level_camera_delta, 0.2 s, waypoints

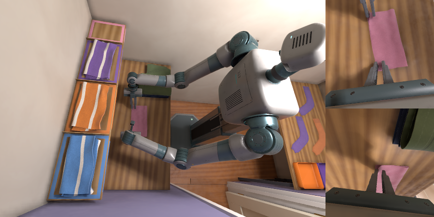R -27 1174 438, 6 88 -48, 100 -7 -1, 15. L -20 1173 229, 7 95 29, 100 -7 0, 16. Base. Camera 1202, 16 92 35, 98 -17 0

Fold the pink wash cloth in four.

R493498499500500500510 L494498500500500500509 B500500500
